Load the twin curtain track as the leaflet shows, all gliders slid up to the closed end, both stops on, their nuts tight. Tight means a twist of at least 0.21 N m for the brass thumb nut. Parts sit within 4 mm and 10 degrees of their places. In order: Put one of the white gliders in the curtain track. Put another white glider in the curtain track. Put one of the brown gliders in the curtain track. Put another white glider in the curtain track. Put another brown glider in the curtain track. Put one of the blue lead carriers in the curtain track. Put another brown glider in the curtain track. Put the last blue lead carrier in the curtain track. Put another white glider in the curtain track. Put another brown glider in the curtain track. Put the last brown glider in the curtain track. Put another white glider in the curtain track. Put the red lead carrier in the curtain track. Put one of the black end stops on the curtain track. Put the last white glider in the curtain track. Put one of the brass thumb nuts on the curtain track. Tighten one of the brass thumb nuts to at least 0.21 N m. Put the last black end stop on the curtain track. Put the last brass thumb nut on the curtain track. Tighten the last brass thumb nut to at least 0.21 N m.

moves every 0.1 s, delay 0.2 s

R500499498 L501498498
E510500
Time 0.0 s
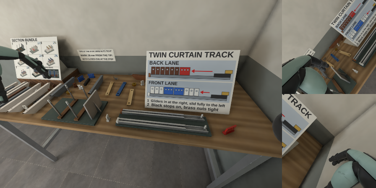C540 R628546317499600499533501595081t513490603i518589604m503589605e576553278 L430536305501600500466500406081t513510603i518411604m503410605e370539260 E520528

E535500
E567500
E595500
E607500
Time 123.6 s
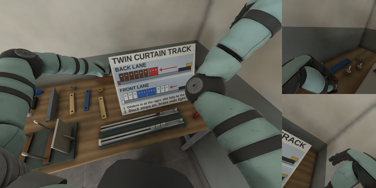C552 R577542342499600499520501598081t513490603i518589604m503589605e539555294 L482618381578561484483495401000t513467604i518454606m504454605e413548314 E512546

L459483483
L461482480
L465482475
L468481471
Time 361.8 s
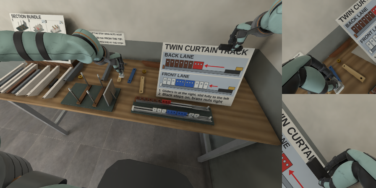C552 R591560356512598519511480597011t513527605i518551605m503551605e619530261 L476584349518598501472506404000t514467605i518454605m504455605e392529299 E512546

hold
hold
hold
L510501495
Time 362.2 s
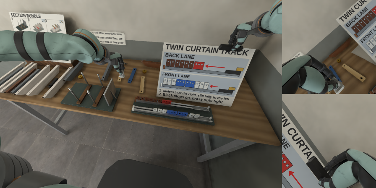C552 R592560356512597518511480597011t513527605i518551605m503551605e621530261 L477584348519598501472506404000t514467605i518454605m504455605e394529299 E512546

L520504492
L531508489499500500500
L540510486
L544510484499501501500
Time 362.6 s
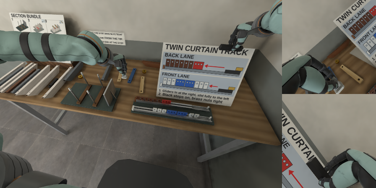C552 R591560356512597519511480597011t513527605i518551605m503551605e621530261 L483585347518598501472506404000t514467605i518454605m504455605e399531304 E512546

L545510483498501501500t500492496m500502499
L545510483
L544510483499500500500
L544510483e546505515
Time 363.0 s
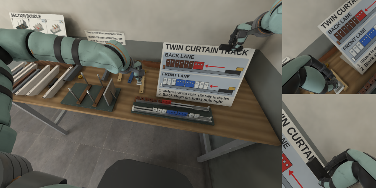C552 R591560356512598518511480597011t513527605i518551605m503551605e621530261 L500590340517599498471503404000t514467605i518454605m504455605e412532313 E512546

L544510483499501499500
L544510484498501500500
L543511484
L543511484
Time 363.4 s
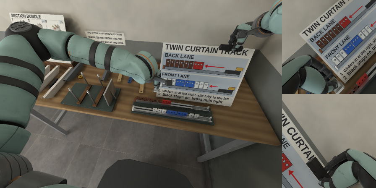C552 R591560356512598518511480597011t513527605i518551605m503551605e620530261 L522596333517598496471501404000t513467604i518454605m504455605e438536320 E512546

L543511484499500499500
L543511483
L543511483499501500500
L543511484499501500500
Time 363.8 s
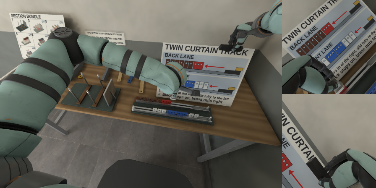C552 R591560356512598518511480597011t513527605i518551605m503551605e620530261 L539601327516599494471499404000t513467604i518454605m504455605e453539320 E512546

L543510485499500499500
L543510485499500499500
L541511485499501499500e541512479
L534512487499501499500
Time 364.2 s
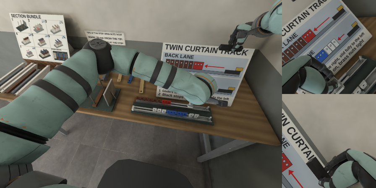C552 R591560356512598518511480597011t513527605i518551605m503551605e620530261 L561607319515598491470496405000t513467604i518454605m504455605e478546313 E512546

L526513491t501493498
L514515495
L504516499
L500517500t501494499
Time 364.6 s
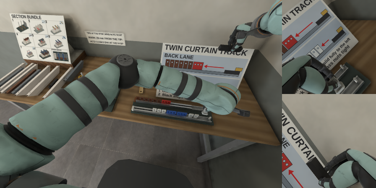C552 R591561356512598519511480597011t513527605i518551605m503551605e620530261 L575613314515598489470494405000t513467603i518454605m504455605e488550306 E512546

L500517500t500496499i500505498m500502499
L500514499500500500500
L500509499i500504498
L499504500
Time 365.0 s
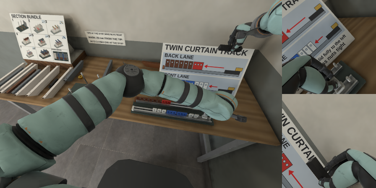C552 R591561356512598518511480597011t513527605i518551605m503551605e620530261 L576621314515598490470495405000t513467604i518454605m504455605e490556304 E512546

L498500499
hold
hold
hold
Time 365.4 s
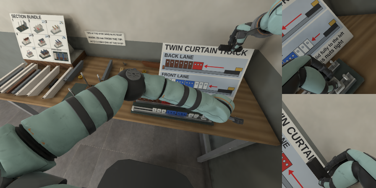C552 R591561356512598519511480597011t513527605i518551605m503551605e620530261 L577625314515598489470494405000t513467604i518454605m503455605e491558303 E512546

hold
hold
L498498500
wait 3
L498498499500499501500
L497499499500497502500
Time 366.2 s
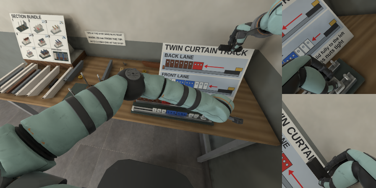C552 R591561356512598519511480597011t513527605i518551605m503551605e620530261 L576624314515598489469494405000t513467604i518454605m503455605e491558304 E512546

L498500500498497502500
L499500501497499502500
L499501501497500501500
L498502500
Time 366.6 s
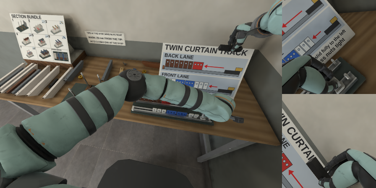C552 R591561356512598519511480597011t513527605i518551605m503551605e620530261 L576625314512598487473491404000t513467604i518454605m503455605e492558303 E512546

hold
L499499500
hold
L499498500
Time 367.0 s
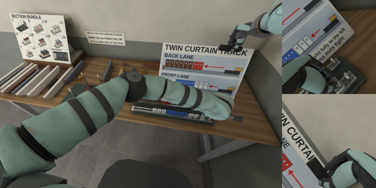C552 R591561356512598518511480597011t513527605i518551605m503551605e620530261 L576626315512598486473490404000t513467604i518454605m503455605e492559302 E512546

L499499500502500499500
L498500499504500499500
L498500497506500499500
L498500496508500498500
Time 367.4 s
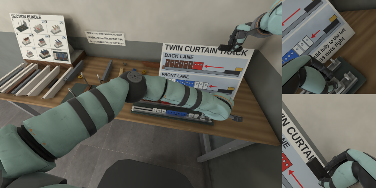C552 R591561356512598519511480597011t513527605i518551605m503551605e620530261 L576626315513598488473492404000t513467604i518454605m503455605e492559302 E512546

L498501495509500498500
L498501495510500499500
L498500496508500499500
hold
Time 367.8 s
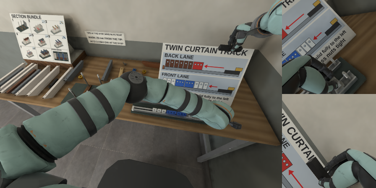C552 R591561356512598519511480597011t513527605i518551605m503551605e620530261 L576627314515599502473506404000t513467604i518454605m503455605e493559302 E512546

hold
hold
hold
Lt501495498
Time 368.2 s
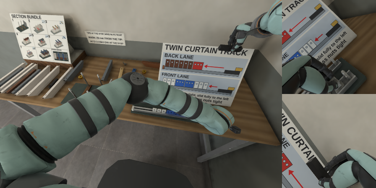C552 R591561356512598518511480597011t513527605i518551605m503551605e620530261 L576627314516599505473509404000t513467604i518454605m503455605e493559301 E512546

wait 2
L498499499e499505501
L496499499
L495498499e495507503
L494498500
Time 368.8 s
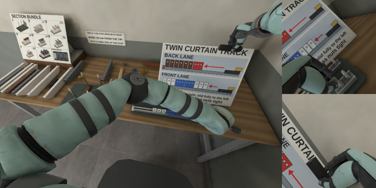C552 R591560356512598518511480597011t513527605i518551605m503551605e620530261 L576627313516599504472509404000t514467604i518454605m503455605e492560302 E512546

L493499500
L493498500e494505504
L493498500
L493498500
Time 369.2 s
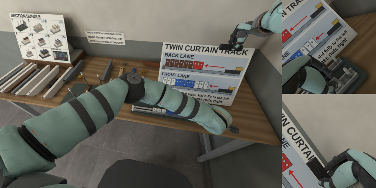C552 R591560356512598519511480597011t513527605i518551605m503551605e620530261 L574627314516599505473509404000t514467604i518454605m503455605e490561303 E512546

L493498500
L493499500
L493499500
L493498500
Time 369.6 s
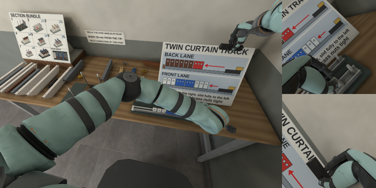C552 R591560356512598519511480597011t513527605i518551605m503551605e620530261 L571627314516599505473509404000t514468604i518454605m503455605e488561305 E512546

L493498500
L493498500
L493499501
L493499500
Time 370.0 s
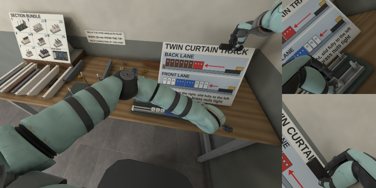C552 R591560356512598519511480597011t513527605i518551605m503551605e620530261 L569627314516599505472509404000t514468604i518454605m503455605e486561306 E512546

L494498500
L494498501
L493498500
L493498500
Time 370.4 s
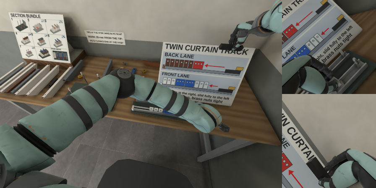C552 R591560356512598519511480597011t513527605i518551605m503551605e620530261 L566627315516599505473509404000t514468604i518454605m503455605e483561308 E512546

L493498500
L493499500
L493499501
L493498501
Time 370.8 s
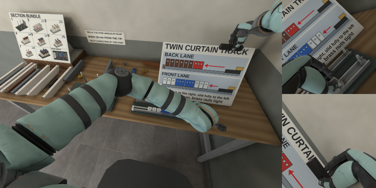C552 R591560356512598519511480597011t513527605i518551605m503551605e620530261 L564627315516599505472509404000t514468604i518454605m503455605e481561309 E512546

L492498500t497493499i499504499m500503499
L491498501t496492498i499505499
L500498500t495492497
Lt496492497
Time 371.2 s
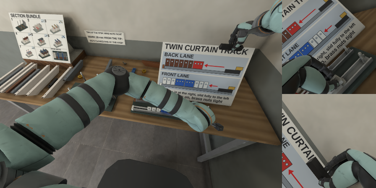C552 R591560356512598519511480597011t513527605i518551605m503551605e620530261 L561627316516599505472509404000t517467604i518454605m503455605e478561311 E512546

Li500507497m500501499
Lt499492497i500507497m500502499
hold
hold
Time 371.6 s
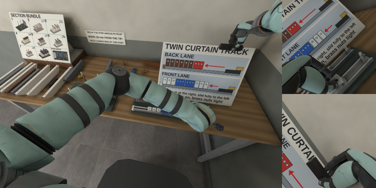C552 R591560356512598519511480597011t513527605i518551605m503551605e620530261 L562627316516599504473509404000t514467604i518454605m503456605e480561310 E512546

Lt499496499i500503499m500501500
Lt500500501i499500500m500499500
Lt500501500i500499500
Lt500501500i500498500m500498500
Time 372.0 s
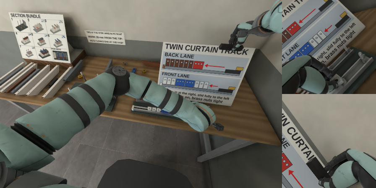C552 R591560356512598518511480597011t513527605i518551605m503551605e620530261 L562627316516599505473509404000t514468604i518454605m503456605e480561310 E512546

Lt500502499i500498500m500497500
Li500498500
Rt500510497i499493498 Lt500502500
Li500499500m500497500
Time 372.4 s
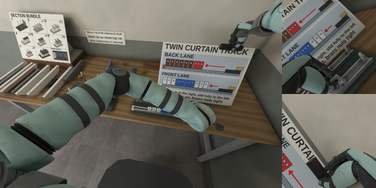C552 R591560356512598519511480597011t513527605i518551605m503551605e620530261 L562627316516599505473509404004t514470604i518452605m503454605e480561310 E512546

L500499499t499501500i500499500
L502501499
L503502498
L503501498
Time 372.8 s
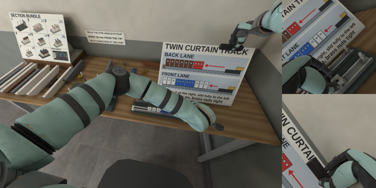C552 R591560356512598519511480597011t513527605i517551605m503551605e620530261 L562627316516599505473509404008t514471604i518451605m503451605e480561310 E512546

L503501498
L503501498
hold
L500499499
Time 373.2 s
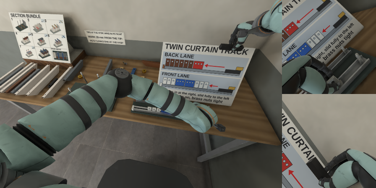C552 R591560356512598519511480597011t513527605i517551605m503551605e620530261 L565628315515599504473509404008t513471604i518450605m503450605e482562308 E512546

L499499499
hold
hold
L498498499
L497498499t499498500i500502500m500501500
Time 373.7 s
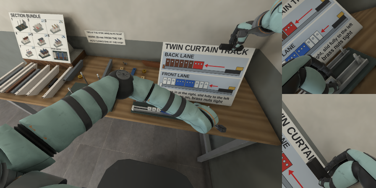C552 R591560356512598519511480597011t513527605i517551605m503551605e620530261 L565629315516599505473509404008t513471604i518450605m503450605e483563308 E512546

Lt499496500i500505500m500504500
Lt500496500i500505500
Lt500496500i500506500m500504500
Lt500499500i500502499m501500500
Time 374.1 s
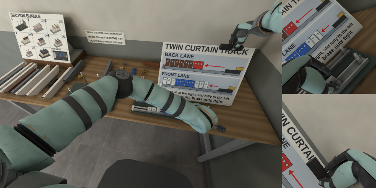C552 R591560356512598519511480597011t513527605i517551605m503551605e620530261 L565629315516599505473509404004t512469604i518453606m503453605e482563308 E512546

Lt501495499i499504498m501501500
Lt501491497i499507497m500502499
Lt501489496i499506497
Li500505497
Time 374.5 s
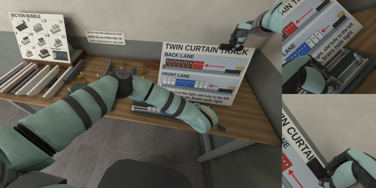C552 R591560356512598519511480597011t513527605i517551605m503551605e620530261 L565629315516599505473509404002t513469605i518455606m504454605e482563308 E512546

Lt501490496i500505497
L498498500i500505497
L496498500i499505497
L494498500
L493499500
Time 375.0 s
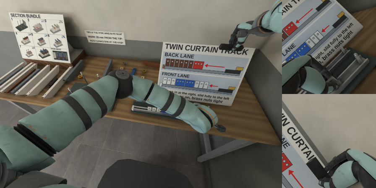C552 R591560356512598519511480597011t513527605i517551605m503551605e620530261 L564628315516599504473509404002t513469604i518456606m503454605e482563309 E512546

L499498499
L500498499
Lt499491497i500505497
hold
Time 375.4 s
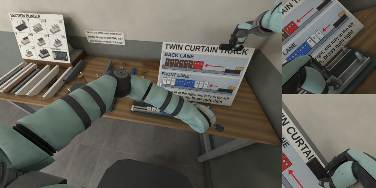C552 R591560356512598518511480597011t513527605i517551605m503551605e620530261 L564628315515599504473509404001t513469604i517456606m503454605e481563309 E512546

hold
hold
Lt499492498i500504498
Lt500497499i500502500
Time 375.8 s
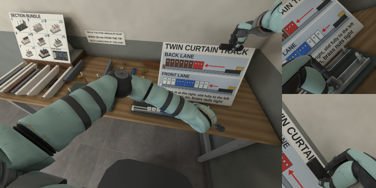C552 R591560356512598519511480597011t513527605i517551605m503551605e620530261 L564628315516599504473509404001t513469604i517456606m503454605e481563309 E512546

Lt501500500i500499500m500499500
Lt500501500
Lt500501500i500498501m500497500
Lt500502500i500497501m500497500
Lt500504499i500493500m500495500
Lt499505499i499490499m500496500
Lt499502500i500491500
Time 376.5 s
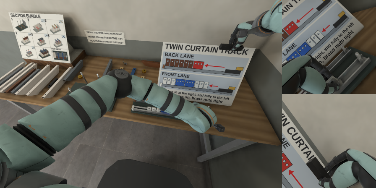C552 R591560356512598519511480597011t513527605i517551605m503551605e620530261 L564628315516599505473509404008t514473605i518452607m503451605e481563309 E512546

Lt499500500i500494499
Li501500499m500499501
L501499498
L503499498
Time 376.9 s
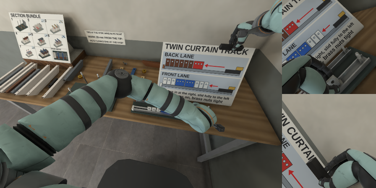C552 R591560356512598519511480597011t513527605i517551605m503551605e620530261 L564628316516599505473509404016t513475604i517445607m503448605e481563309 E512546

L504498498
L504498498
L504498498
L504498498
